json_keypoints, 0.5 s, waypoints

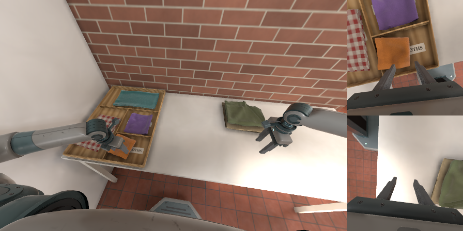R 497 -408 961, 0 0 -100, 100 0 0, 60. L 395 358 896, 11 0 -99, -10 -99 -1, 68. Base. Head 8 50. Camera 131 11 1577, 63 9 -77, 14 -99 0
{"right": {"points": [497.2, -407.9, 1081.0, 457.2, -407.8, 961.0, 537.3, -408.1, 961.0]}, "left": {"points": [382.2, 357.6, 1015.0, 390.7, 313.7, 895.3, 399.9, 401.5, 896.2]}, "base": [0.0, 0.0, 0.000], "head": [0.138, 0.872]}

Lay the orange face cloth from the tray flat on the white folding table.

{"right": {"points": [497.6, -407.9, 1081.2, 457.1, -407.5, 961.3, 537.2, -407.8, 961.0]}, "left": {"points": [398.9, 420.5, 1026.6, 398.8, 370.2, 906.3, 416.4, 471.1, 907.6]}, "base": [0.1, 0.0, 0.000]}
